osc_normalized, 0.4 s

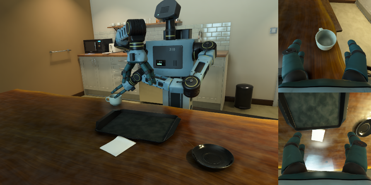R 548 20 280, 0 0 -100, 0 100 0, 112, tips 19 -66 131, 19 66 131, -19 66 131, -19 -66 131. L 247 -283 117, -21 -79 -58, -98 19 10, 112, tips 19 66 131, 19 -66 131, -19 -66 131, -19 66 131. Camera 1257 406 469, -84 -46 -29, -46 88 -5

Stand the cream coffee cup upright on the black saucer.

[0.000, 0.000, 0.000, 0.000, 0.000, 0.000, -1.00, 0.000, 0.000, 0.000, 0.000, 0.000, 0.000, 0.000, 0.000, 0.000, 0.000, 0.000, 0.000, -0.027, -0.174, -0.022, -0.076, -0.081, -0.065, -1.00, 0.000, 0.000, 0.000, 0.000, 0.000, 0.000, 0.000, 0.000, 0.000, 0.000, 0.000, 0.000]
